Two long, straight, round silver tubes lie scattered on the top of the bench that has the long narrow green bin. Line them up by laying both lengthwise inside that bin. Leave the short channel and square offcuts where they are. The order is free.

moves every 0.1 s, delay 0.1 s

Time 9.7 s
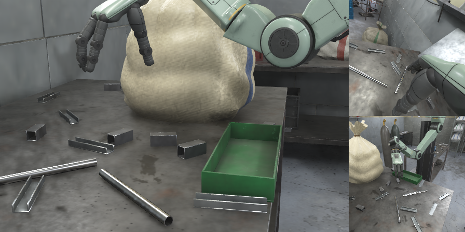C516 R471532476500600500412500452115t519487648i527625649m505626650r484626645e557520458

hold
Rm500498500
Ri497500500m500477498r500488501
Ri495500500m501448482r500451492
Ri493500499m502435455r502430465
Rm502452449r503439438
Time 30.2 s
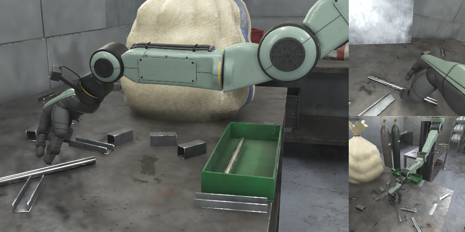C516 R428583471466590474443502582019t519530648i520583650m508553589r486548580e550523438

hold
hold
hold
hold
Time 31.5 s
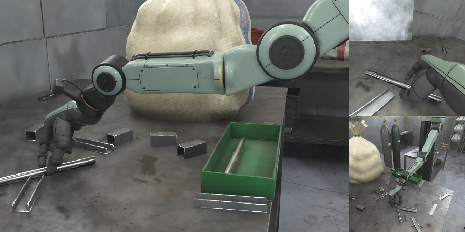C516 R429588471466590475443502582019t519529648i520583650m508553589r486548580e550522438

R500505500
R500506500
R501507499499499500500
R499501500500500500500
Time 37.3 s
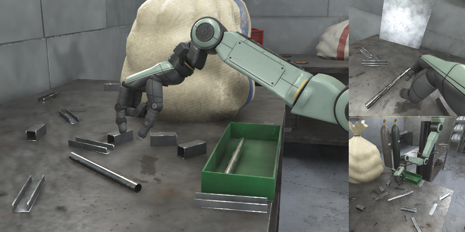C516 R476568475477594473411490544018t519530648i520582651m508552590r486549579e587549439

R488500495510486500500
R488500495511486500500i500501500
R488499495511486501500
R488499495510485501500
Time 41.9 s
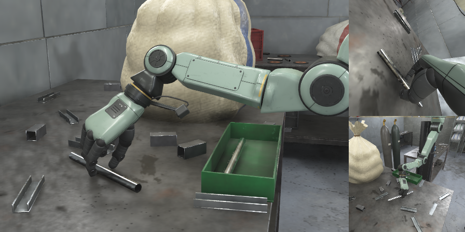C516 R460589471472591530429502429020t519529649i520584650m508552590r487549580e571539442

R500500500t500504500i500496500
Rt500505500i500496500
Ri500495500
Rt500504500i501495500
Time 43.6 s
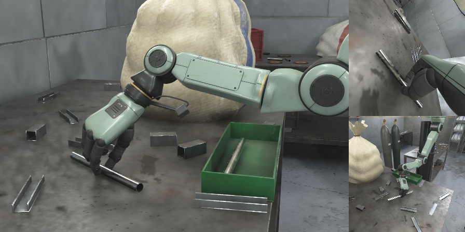C516 R460589471472591530429502429004t520540648i521573650m508553583r487549574e571540442

Rm500500496r500501497
Rr500501497
R500495500t501508498m500500497r500501497
R500488500m500500497r500501497
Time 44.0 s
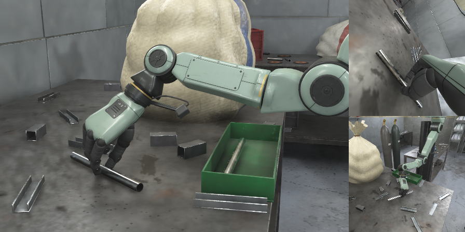C516 R460589471472591530429502429004t520540648i521573650m508553579r487550570e572540442

R500477500
R501468500500501500500m500501498r500501499
R508463501500505501500t501510497i502490497
R519462501500510501500t501512496i502488496
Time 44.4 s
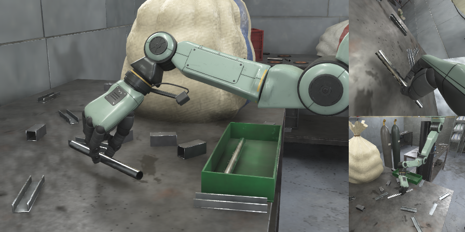C516 R460578471472591530428501430004t520540648i521573650m508553576r487551568e572540442

R532473502500515501500t501514496i502486495
R541487503500518501500t501516495i502484494
R547497504499519501500t502517494i503483494
R547499505500519501500t502518494i503482494
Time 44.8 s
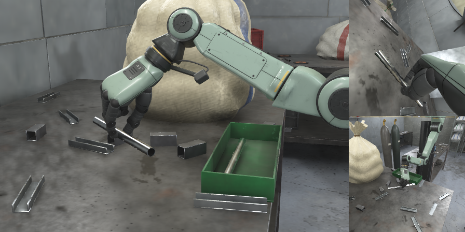C516 R475568472478591536414499449004t519540648i521572650m508554576r487551568e586548436

R547501505500518501500
R547501504500518501500
R547501505500519501500
R547500505500519501500
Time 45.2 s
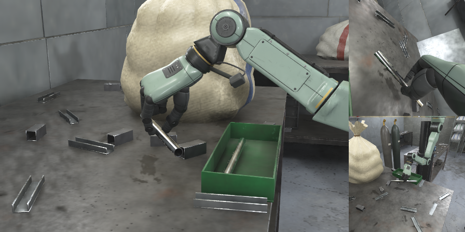C516 R496568474486591540404496474004t519540648i521572650m508554576r487551568e603555428

R548500505500519501500
R547501505500519501500
R547501505500519501500
R547500505500519501500
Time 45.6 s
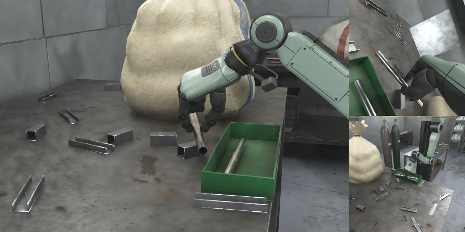C516 R517568477495591542400493502004t519540648i521572650m508554576r487551568e619558420

R546501505500518501500
R544502505500516501500
R538505504500511500500
R531510503500506499500
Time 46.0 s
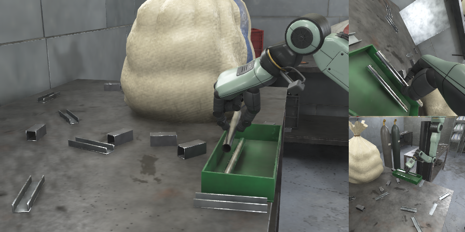C516 R537569479502591541404491526004t519540648i521572650m508554576r487551568e632558412

R520512503
R509512501
R503508500
hold
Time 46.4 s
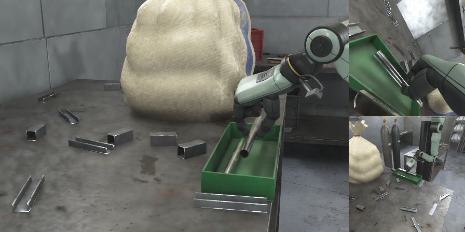C516 R544574480505591541405491530004t519540648i521572650m508554576r487551568e638557408

hold
R500506500500500498500
R500513500500500495500
R499519500499501491500
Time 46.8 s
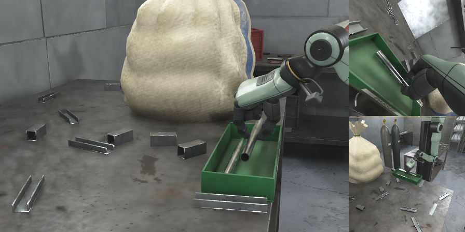C516 R545575480506591541405493530004t519540648i521572650m508554576r487551568e638557408

R498521500498501490500
R499520500498500493500
R501517500
R501512500500500499500
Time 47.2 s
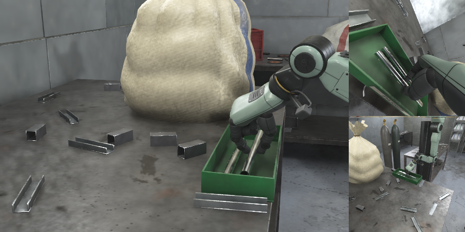C516 R545584480517590539405505530004t519540648i521572650m508554576r487551568e634558411

R501508499t502513496i502486495
R500504499t501505499i501495499
R500502500t500499500i500501500
hold
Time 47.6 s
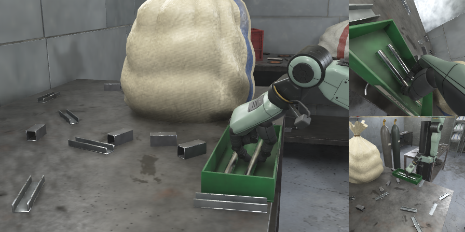C516 R545588480518590539405506531005t520539648i521572650m508554576r487551568e635558411

Ri500501500
Rt500500499i500502500
Rt500498500i500504500
Rt500497500i499505500
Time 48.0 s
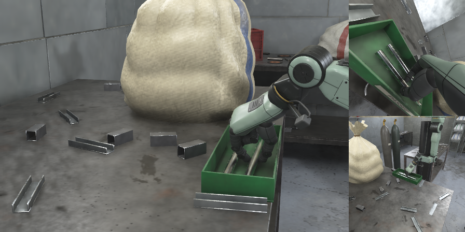C516 R545588480518590539405506530008t519537648i521574650m508554576r487551568e635558411

Rt500497500i499505500
Rt500499500i499505500
hold
R500500500t500501500
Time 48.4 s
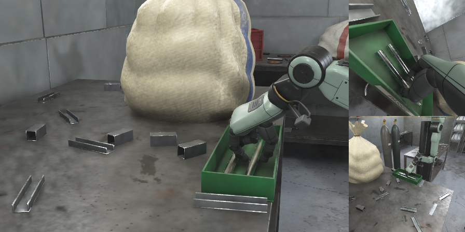C516 R545588480518590539405506530012t519535648i520579650m508554576r487551568e635558411

hold
Ri500501501
Ri500500501
hold
R500500500
R500499500i500499500
R500492500
R499483500t500498500i500501500m500500502r500499502
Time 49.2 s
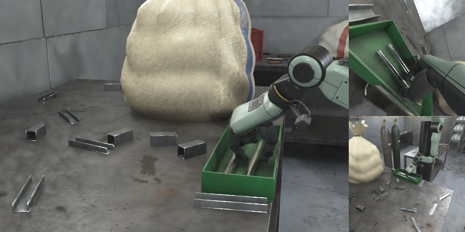C516 R545586480518590539405506530012t519535648i520579650m508554576r487551568e635558411

R499471501500499502500t500494500i499504499m500499506r500499506
R499462501499499505500t500491500i499508499m500497507r500497508
R499459502499499510500t500489501i499510500m500499508r500498508
R498461504499499515500t500488500i499511500m500501505r500499506
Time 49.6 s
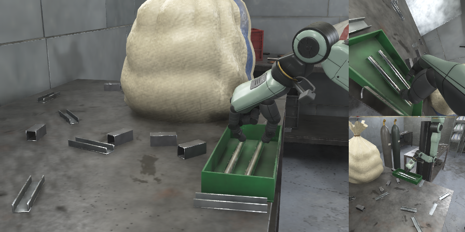C516 R544574480512591539404500529020t519529648i520584650m508552582r487549574e632558412

R497464506498498516500t500490500i500510500m500501505
R496468507498498515500t500493500i500506500r500500502
R495473507499499513500m500500503
R495478506499499511500m500500502
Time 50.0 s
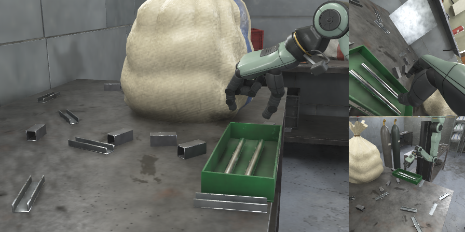C516 R542557483488592536406477527038t519517649i519596650m508552588r487548579e631558411

R496484504499499507500
R497489503500500503500
R499494501
R500498500
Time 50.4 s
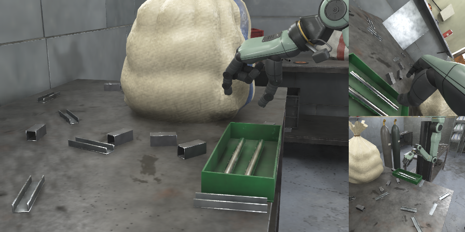C516 R540552484481592536408471526039t519516649i519596650m508552589r487548579e630558412

hold
hold
hold
hold
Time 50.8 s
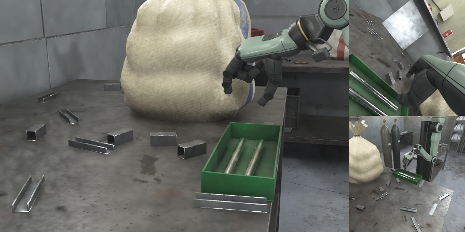C516 R540552484481592536408471526039t519516649i519596650m508552589r487548579e630558412

hold
hold
hold
hold
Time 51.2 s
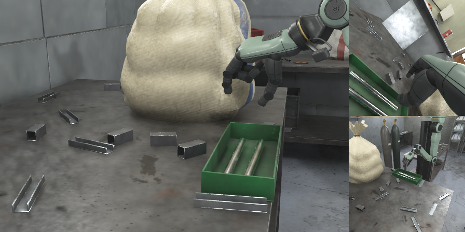C516 R540552484482592536408471526039t519516649i519596650m508552589r487548579e630558412

done
